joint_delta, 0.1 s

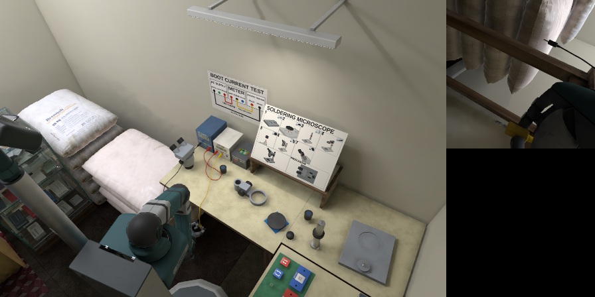R joints -13 119 89 -100 -79, 421 53 670, 84 -41 -36, 43 90 -4, 0, tips 18 34 106, 19 55 108, 7 45 63. Torso joints 809. Base. Camera -246 -500 2156, 61 33 -72, 38 -92 -9

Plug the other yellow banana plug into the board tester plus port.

R500500500500500499t502519489i504482487m500500500 B500500500
